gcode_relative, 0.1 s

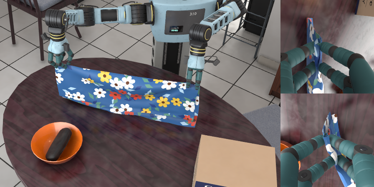R 421 -607 964, 10 -3 -99, -74 66 -10, 0, tips 18 -9 130, 19 7 131, -19 22 129, -19 7 127. L 602 -80 956, 40 -13 -91, 87 -25 42, 0, tips 18 -4 128, 19 -20 129, -19 -22 129, -19 -7 126. Camera 1665 -465 1981, -71 11 -69, 14 99 2

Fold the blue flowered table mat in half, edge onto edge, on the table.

T2 G91 G1 X0.0 Y0.0 Z0.0 A0.0 B0.0 C0.0 S0.0
